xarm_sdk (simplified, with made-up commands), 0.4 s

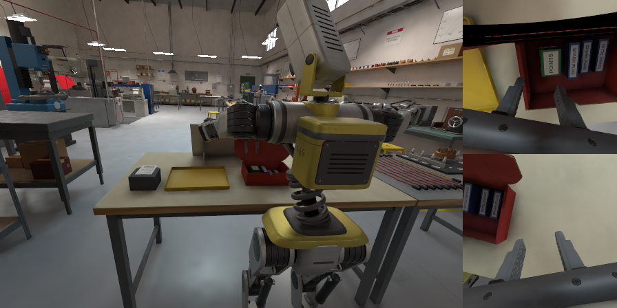R 455 -240 224, 27 11 -96, 45 -89 2, 46. L 491 93 160, -2 -5 -100, -29 -96 6, 46. Base. Camera -512 311 485, 94 -10 -32, -9 -99 5
right.set_servo_cartesian([454.7, -240.2, 223.8, 178.8, -16.8, 26.9])
right.set_gripper_position(355)
left.set_servo_cartesian([491.3, 92.8, 159.8, 176.8, 0.1, -16.8])
left.set_gripper_position(358)
base.move(0.0, 0.0, 0.0)

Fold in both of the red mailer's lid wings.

right.set_servo_cartesian([474.9, -211.3, 237.5, 178.9, -14.8, 44.0])
left.set_servo_cartesian([493.9, 143.5, 224.8, 176.5, -6.2, -47.8])
base.move(-0.2, 0.0, 0.0)
